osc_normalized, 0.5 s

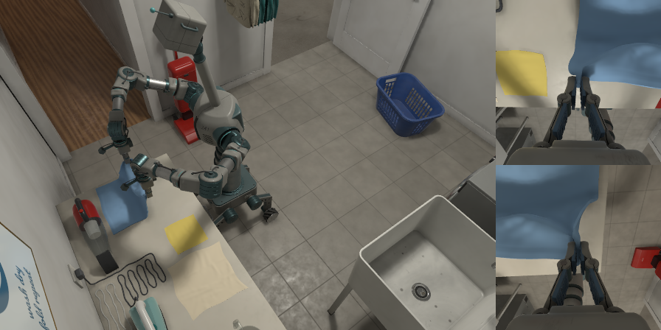R 526 -63 934, 5 0 -100, 1 -100 0, 4. L 512 179 934, 7 0 -100, 1 -100 0, 5. Base. Camera 596 1156 2310, -32 -51 -80, -85 53 0

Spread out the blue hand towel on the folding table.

[-0.383, 0.000, -0.381, -0.001, 0.061, -0.010, 1.00, -0.394, 0.000, -0.386, -0.005, 0.053, -0.002, 0.86, 0.000, 0.000, 0.000]
